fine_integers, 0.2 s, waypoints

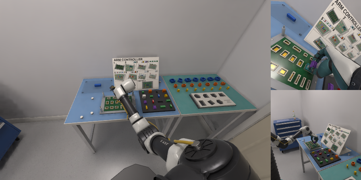R 596 -354 80, 0 -1 -100, 87 -49 0, 21, tips 15 27 124, 24 63 125, 6 63 125, -10 42 56, -22 42 51. Base. Head -36 40. Camera 87 -54 687, 58 -45 -68, -59 -81 3
59572,-35386,8029,27074,15820,-44,2103,1528,2691,12399,2397,6282,12522,593,6306,12476,-1002,4231,5597,-2194,4219,5084,0,0,0,-6266,6966

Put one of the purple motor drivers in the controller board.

60841,-32546,7922,27065,15834,-36,613,1810,5635,11314,2165,4799,12012,530,4841,11797,-1051,4183,5656,-2142,4177,5110,2,-2,5,-6261,6965
